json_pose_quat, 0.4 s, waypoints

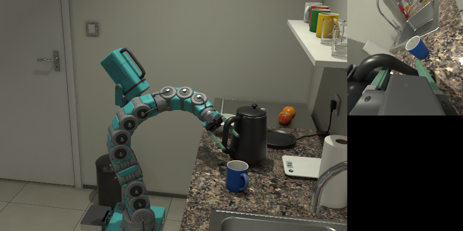R 455 -160 1044, 59 -73 -34, -66 -19 -72, 62. Camera 451 -1641 1722, -14 92 -37, 99 15 2
{"arm": {"position": [0.455, -0.160, 1.044], "rotation": [0.004, 0.518, -0.635, 0.574], "gripper": 0.062}}

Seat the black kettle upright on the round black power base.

{"arm": {"position": [0.455, -0.158, 1.058], "rotation": [-0.022, 0.504, -0.645, 0.574], "gripper": 0.057}}
